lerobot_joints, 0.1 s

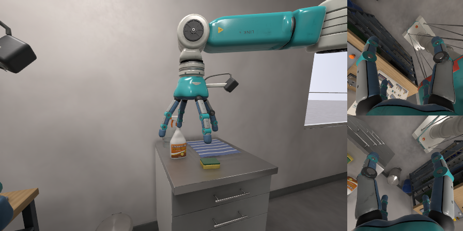R joints 90 54 -76 103 -80 88 156, 448 -181 1173, 0 0 -100, 0 100 0, 126, tips 0 -73 123, 72 0 123, 0 72 123, -72 0 123. L joints 145 44 -123 136 130 -41 172, 264 119 1185, 0 0 -100, 0 -100 0, 126, tips 0 73 123, 73 0 123, 0 -73 123, -73 0 123. Torso joints 600. Base. Head -20 8. Camera 163 -32 1254, 93 -34 -14, -34 -94 0
{"right_j1.pos": 89.9, "right_j2.pos": 54.4, "right_j3.pos": -75.7, "right_j4.pos": 102.5, "right_j5.pos": -79.9, "right_j6.pos": 88.1, "right_j7.pos": 156.4, "right_grip.pos": 100, "right_thumb_x.pos": 0.0, "right_thumb_y.pos": -72.6, "right_thumb_z.pos": 123.2, "right_index_x.pos": 72.4, "right_index_y.pos": 0.0, "right_index_z.pos": 123.3, "right_middle_x.pos": 0.0, "right_middle_y.pos": 72.4, "right_middle_z.pos": 123.3, "right_ring_x.pos": -72.4, "right_ring_y.pos": 0.0, "right_ring_z.pos": 123.3, "left_j1.pos": 145.1, "left_j2.pos": 43.6, "left_j3.pos": -123.5, "left_j4.pos": 135.7, "left_j5.pos": 129.6, "left_j6.pos": -40.7, "left_j7.pos": 171.5, "left_grip.pos": 100, "left_thumb_x.pos": 0.0, "left_thumb_y.pos": 72.7, "left_thumb_z.pos": 123.1, "left_index_x.pos": 72.8, "left_index_y.pos": 0.0, "left_index_z.pos": 123.1, "left_middle_x.pos": 0.0, "left_middle_y.pos": -72.8, "left_middle_z.pos": 123.1, "left_ring_x.pos": -72.8, "left_ring_y.pos": 0.0, "left_ring_z.pos": 123.1, "t1.pos": 599.6, "forward.pos": 0.0, "left.pos": 0.0, "turn_left.pos": 0.0, "pan.pos": -20.1, "tilt.pos": 8.0}

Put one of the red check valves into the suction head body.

{"right_j1.pos": 89.9, "right_j2.pos": 54.5, "right_j3.pos": -75.7, "right_j4.pos": 102.9, "right_j5.pos": -79.9, "right_j6.pos": 88.1, "right_j7.pos": 156.7, "right_grip.pos": 100, "right_thumb_x.pos": 0.0, "right_thumb_y.pos": -72.5, "right_thumb_z.pos": 123.2, "right_index_x.pos": 72.3, "right_index_y.pos": 0.0, "right_index_z.pos": 123.3, "right_middle_x.pos": 0.0, "right_middle_y.pos": 72.3, "right_middle_z.pos": 123.3, "right_ring_x.pos": -72.3, "right_ring_y.pos": 0.0, "right_ring_z.pos": 123.3, "left_j1.pos": 145.3, "left_j2.pos": 43.6, "left_j3.pos": -123.5, "left_j4.pos": 136.0, "left_j5.pos": 129.5, "left_j6.pos": -40.6, "left_j7.pos": 171.7, "left_grip.pos": 100, "left_thumb_x.pos": 0.0, "left_thumb_y.pos": 72.7, "left_thumb_z.pos": 123.1, "left_index_x.pos": 72.8, "left_index_y.pos": 0.0, "left_index_z.pos": 123.1, "left_middle_x.pos": 0.0, "left_middle_y.pos": -72.8, "left_middle_z.pos": 123.1, "left_ring_x.pos": -72.8, "left_ring_y.pos": 0.0, "left_ring_z.pos": 123.1, "t1.pos": 599.6, "forward.pos": 41.9, "left.pos": -1.9, "turn_left.pos": 3.5, "pan.pos": -20.1, "tilt.pos": 8.0}
